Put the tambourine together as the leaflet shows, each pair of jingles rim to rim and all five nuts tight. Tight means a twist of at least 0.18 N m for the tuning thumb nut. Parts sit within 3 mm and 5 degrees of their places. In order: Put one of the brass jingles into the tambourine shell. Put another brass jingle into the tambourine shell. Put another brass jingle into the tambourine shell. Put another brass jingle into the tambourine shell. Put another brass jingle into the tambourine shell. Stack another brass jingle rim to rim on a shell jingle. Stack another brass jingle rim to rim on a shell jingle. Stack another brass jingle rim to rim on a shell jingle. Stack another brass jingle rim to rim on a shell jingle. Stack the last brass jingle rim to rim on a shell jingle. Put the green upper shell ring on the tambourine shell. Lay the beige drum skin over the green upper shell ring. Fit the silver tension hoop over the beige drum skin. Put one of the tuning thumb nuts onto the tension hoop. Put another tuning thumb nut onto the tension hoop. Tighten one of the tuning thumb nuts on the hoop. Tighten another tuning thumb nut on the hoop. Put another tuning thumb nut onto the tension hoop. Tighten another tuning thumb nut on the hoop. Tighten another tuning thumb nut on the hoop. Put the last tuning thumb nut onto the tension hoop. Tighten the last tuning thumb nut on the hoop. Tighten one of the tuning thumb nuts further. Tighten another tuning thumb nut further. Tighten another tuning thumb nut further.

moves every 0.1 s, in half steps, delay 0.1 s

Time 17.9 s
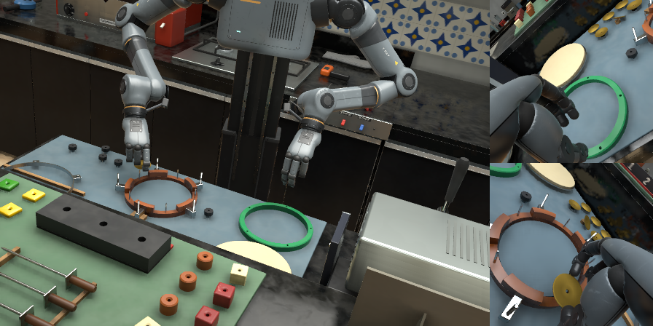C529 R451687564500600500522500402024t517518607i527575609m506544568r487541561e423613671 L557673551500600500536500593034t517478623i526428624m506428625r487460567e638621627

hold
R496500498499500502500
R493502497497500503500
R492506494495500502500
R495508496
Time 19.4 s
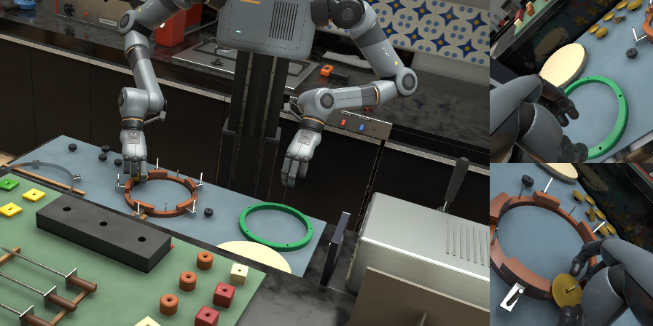C529 R449697563499600498522498403025t518518608i527575609m506544567r487541560e426618670 L557673551500600500536500593034t517478623i526428624m506428625r487460567e638621627

Ri500502500
R500496500t500498500i500503500
R500478500t500496501i500504501m500500501r500500501
R499456497499502502500m500500504r500499504
R497440488500516500500i500501501m500500506r500499505
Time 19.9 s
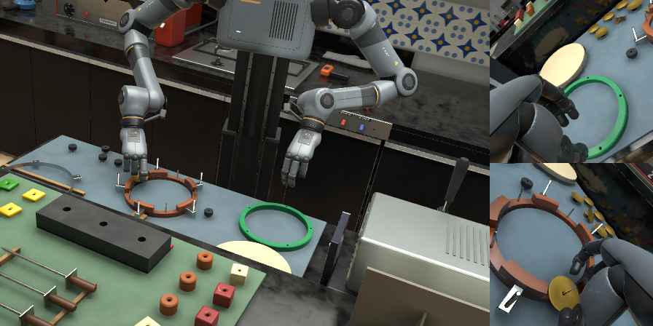C529 R449693563499600497522498402030t518515608i527578610m506544568r487541560e426617670 L557674551500600500536500593034t517478623i526428624m506428625r487460567e638621627

R493436471500532500500m500500505r500499505
R490456443500546500500m500500504r500500503
R488480420500556500500
R484496408503562499500e565576418
R483500405502562501500
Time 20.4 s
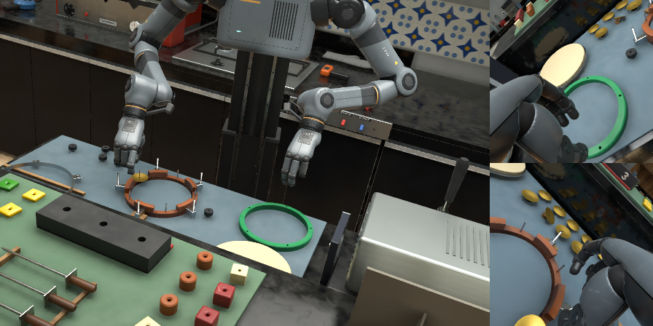C529 R446682550499600498483498402031t518513609i527579610m506544574r487540566e435627666 L557673551500600500536500593034t517478623i526428624m506428625r487460567e638621627

R484500408502562501500
R486500410500562500500
R486502410499560502500
R486508410501560503500
R488524420502558501500e543496385
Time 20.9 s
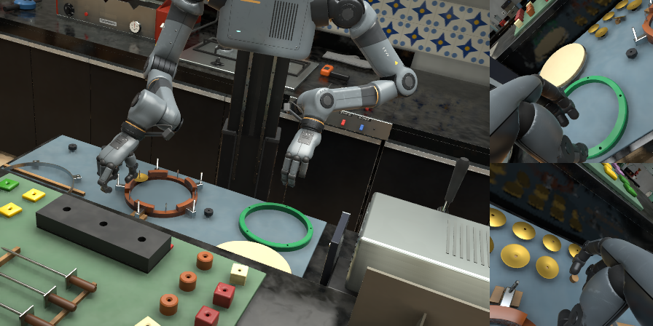C529 R442683525500600500431500428031t518513609i527579610m506544575r487540566e452640637 L557673551500600500536500593034t517478623i526428624m506428625r487460567e638621627

R491540432500554500500e534486399
R494542456499542502500e518482427
R496536474499526502500e500482452
R496520489499512502500
hold
